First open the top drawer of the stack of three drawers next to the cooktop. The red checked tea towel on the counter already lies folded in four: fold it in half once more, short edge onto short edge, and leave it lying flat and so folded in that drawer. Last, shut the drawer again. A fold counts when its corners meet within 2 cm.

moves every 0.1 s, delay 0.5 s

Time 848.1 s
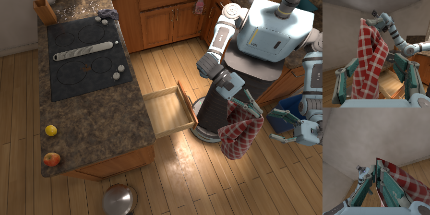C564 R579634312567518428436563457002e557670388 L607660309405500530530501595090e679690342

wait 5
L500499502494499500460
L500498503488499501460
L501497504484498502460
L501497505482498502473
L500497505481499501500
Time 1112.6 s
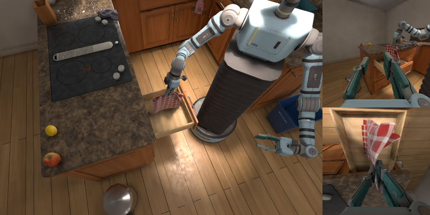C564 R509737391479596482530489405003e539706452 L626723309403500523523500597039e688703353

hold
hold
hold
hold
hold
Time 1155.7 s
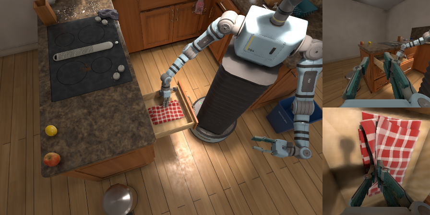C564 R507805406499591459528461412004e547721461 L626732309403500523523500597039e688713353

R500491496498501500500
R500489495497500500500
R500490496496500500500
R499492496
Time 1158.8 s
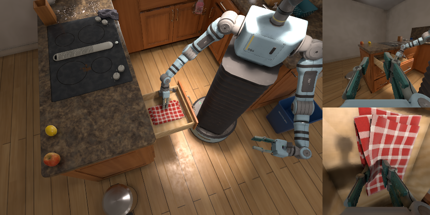C564 R505806404498590457528459413030e547721459 L626732309403500523523500597039e688713353

R499486502506500502500
R499483502506500502500
R501479501506500502500
R502477500506500502500
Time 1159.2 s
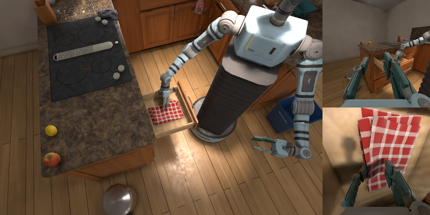C564 R505803406496592462528465411046e547721461 L626732309403500523523500597039e688713353

R502474498506500502500
R502472497505499502500
R502470497505500502500
R502473498505500501500
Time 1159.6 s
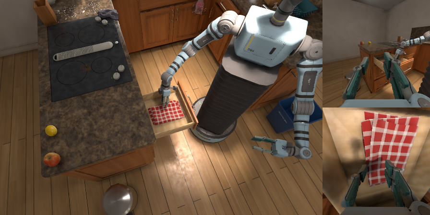C564 R504796407493595470529473408046e546720465 L626732309403500523523500597039e688713353

R501485499
hold
hold
R501499500500500500500
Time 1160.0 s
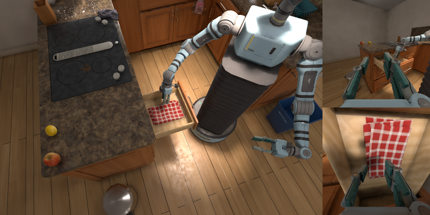C564 R505784406489597478530482406046e545718467 L626732309403500523523500597039e688713353

R501499500
R504504501501500499460
R509513503503499495460
R513519505504499493460
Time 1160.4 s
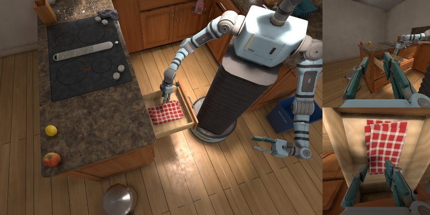C564 R505779406488598481530486406046e543717468 L626732309403500523523500597039e688713353

R515521507505499493464
R515521508505499493500
R513520507505499493500
R510519505504499495500
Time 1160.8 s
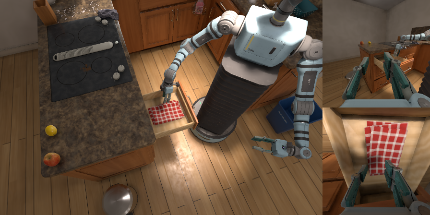C564 R507780406490598482530486406043e543717467 L626732309403500523523500597039e688713353

R505516503502500497500
R502515502
R501514502500500499500
R502514502
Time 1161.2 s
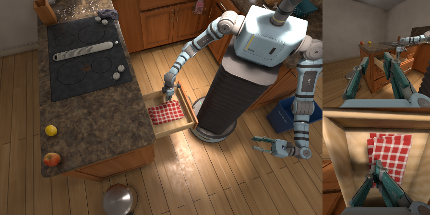C564 R513789409501599489530489405000e546720464 L626732309403500523523500597039e688713353

R502513501501500499500
R501510501
R501508501
R501507501
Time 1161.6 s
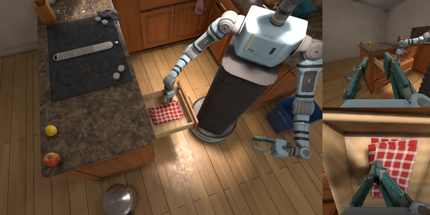C564 R515797410506600492530491405000e548722459 L626732309403500523523500597039e688713353

R500506500
R500506500
R500506500
R500506500
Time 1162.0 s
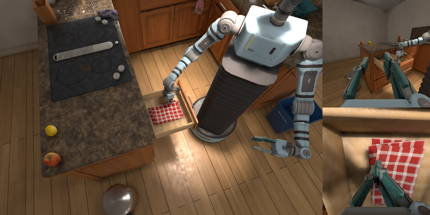C564 R515802411507599493530491405000e549723456 L626732309403500523523500597039e688713353

R500506500
R500505500
hold
hold
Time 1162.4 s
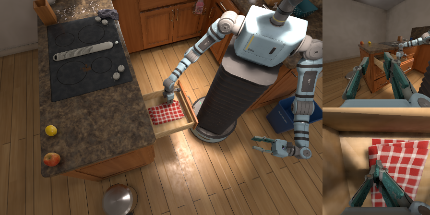C564 R516805411507600493530491405000e550723455 L626732309403500523523500597039e688713353

R501500500
hold
hold
R499495500
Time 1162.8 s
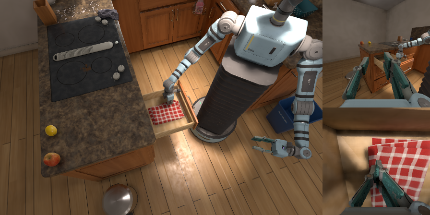C564 R515807411507600493530491405000e550724453 L626732309403500523523500597039e688713353

R499490500
R499489500499500501500
R498489501
R498488500
R498489499500500500500
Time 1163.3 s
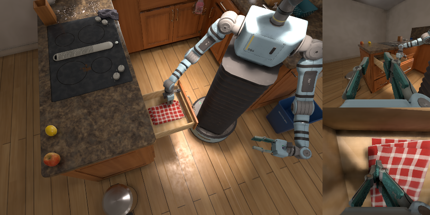C564 R516807411507600493530491405000e550724453 L626732309403500523523500597039e688713353

R499494499
R499498500
hold
hold
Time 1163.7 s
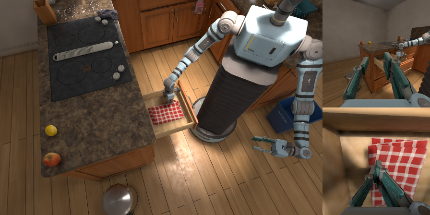C564 R515803411505600492530491405000e550723456 L626732309403500523523500597039e688713353

R492494498499500502534
R483489496498500503500
R478487495497500503500
R478488495497500503500
